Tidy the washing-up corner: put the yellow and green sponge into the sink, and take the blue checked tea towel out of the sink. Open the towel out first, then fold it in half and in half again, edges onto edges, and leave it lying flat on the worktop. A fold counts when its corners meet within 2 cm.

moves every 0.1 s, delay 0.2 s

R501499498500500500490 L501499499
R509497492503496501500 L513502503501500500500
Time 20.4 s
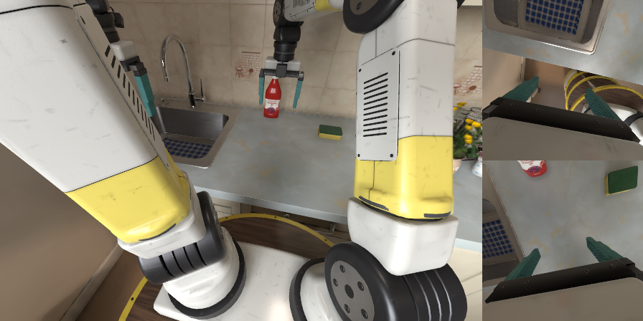C542 R533575418500600500597500475110e551495332 L430554365500600500597500475110e463476283 E514541

R523494482508491503481 L533507511503500499500
R533492475511488505500 L547510515504500499500
R534491474511487505477 L549511516504500499500
R533491474511487504500 L548511517504500499500
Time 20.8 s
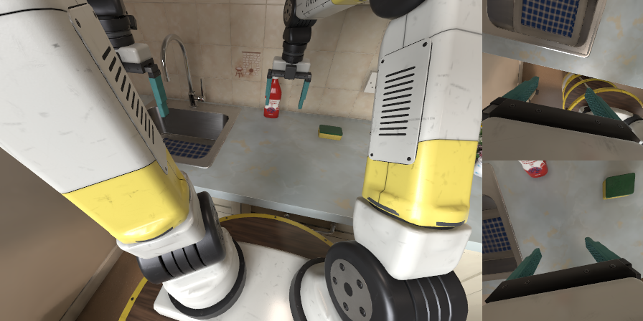C542 R542573412496599510599506487091e558487320 L442557369501600503597500475110e464476282 E514541

R532491474511487504491 L548511517505500499500
R532491474511486504500 L549511517505501499500
R533491474511486505490 L548511517504501498500
R532491474511487505500 L548511517504500498500
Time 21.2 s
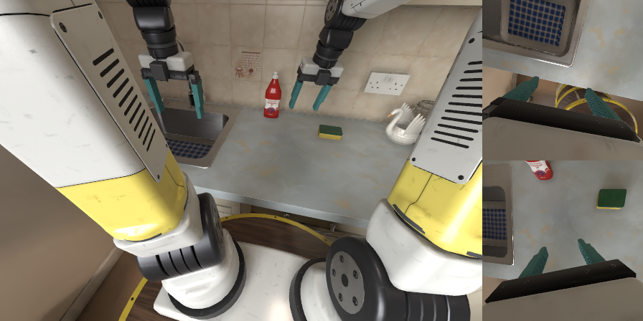C542 R556569401486596525599512509072e567480299 L463562377502600509597501475110e463476284 E514541

R532491473511487504491 L548511518505500498500
R532491473511487504500 L547510518505500498500
R532491474511486504490 L547511517504500499500
R531491474512486504500 L548511517505500499500
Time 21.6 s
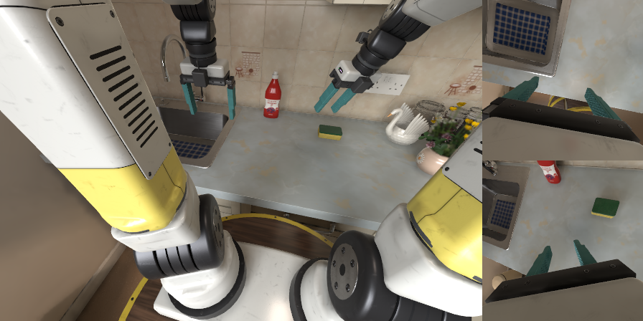C542 R570566390474589537594516530053e569478283 L484567385504599515597500475110e463476292 E514541

R531491473512486504497 L548511518505501498500
R531491472511486504500 L547510517505501498500
R531491473511486504500 L547510517504500498500
R531491472511486505500 L547511517504500498500
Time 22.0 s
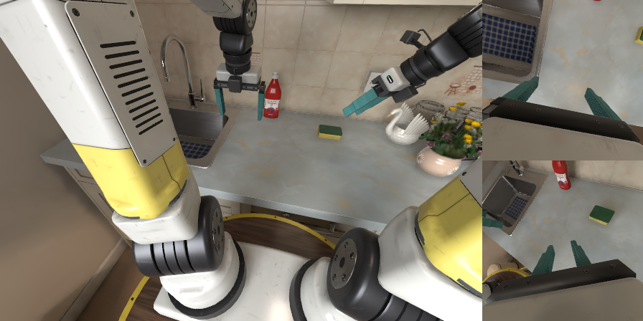C542 R584562378460580545585514552040e570477276 L505572393505598521597500475110e464477304 E514541

R531490472511486505500 L547511518505500499500
R531490472511486504500 L548510517505500499500
R531491472511487504500 L547510517504500498500
R531491472511487504500 L547511517504501498500
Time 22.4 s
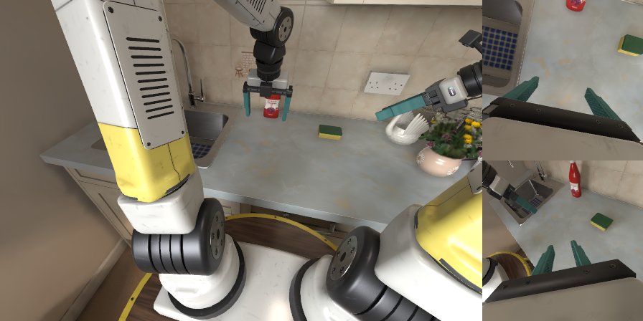C542 R598558366445569548571508570040e575478278 L526577401506596526597501475110e468480320 E514541

R531491472511486504500 L547511517505501498500
R522493478508489504500 L547510517505500499500
R509497490 L546510518505500499500
L546510518505501498500e528518529
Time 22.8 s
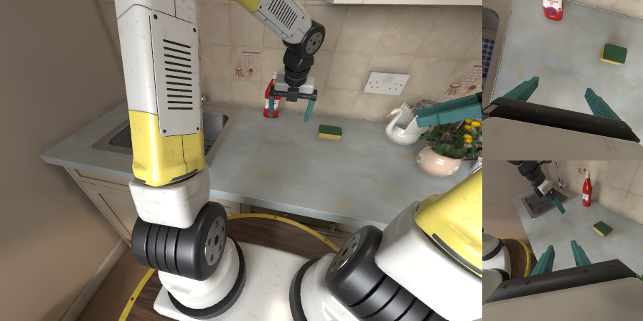C542 R610554355433558547557500582040e584482284 L547582408508594532597500475110e478485335 E514541

L545510517504500498500
L545511517504500498500
L546511517505501499500
L546510518505500499500
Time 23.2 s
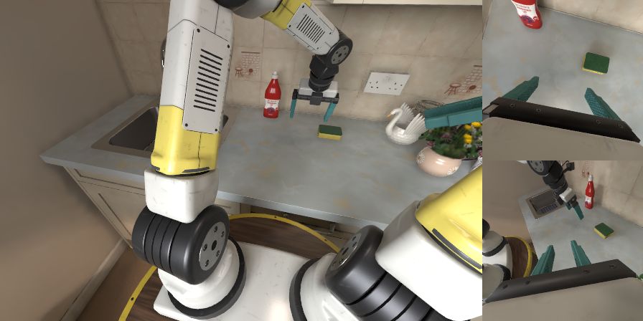C542 R611554355432557546556500583040e585482285 L568587416510592537597500474110e492493346 E514541

L546510518505500498500
L546510518505500498500
L546509517505501499500
L533507513
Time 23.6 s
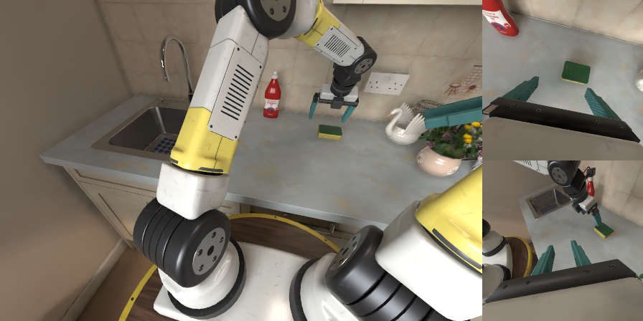C542 R611554355432557546556500583040e584482285 L589592424511590543597500474110e509504352 E514541

L513502506502500499500
hold
hold
hold
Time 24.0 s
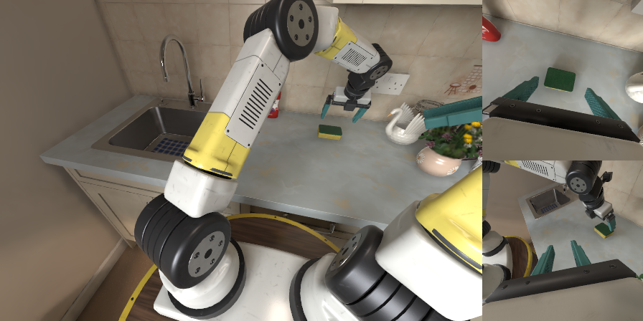C542 R610554355432557546556501583040e584482285 L598594427512588545597500474110e516510354 E514541

R499499499
hold
R498498498 L497499499
L497498499
hold
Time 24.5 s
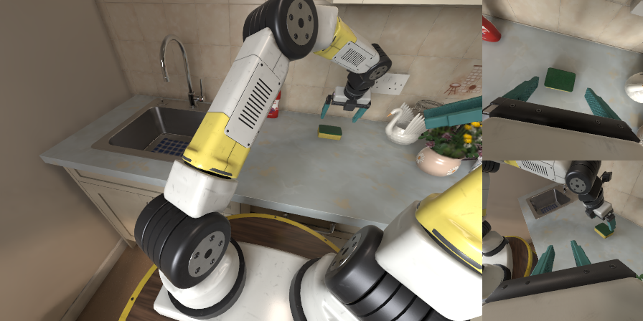C542 R610554354432557546556501583040e584482284 L598594427512588546597500474110e516509354 E514541

R498499499
hold
L498503500
L497516503
L496528506500499500500e504514511
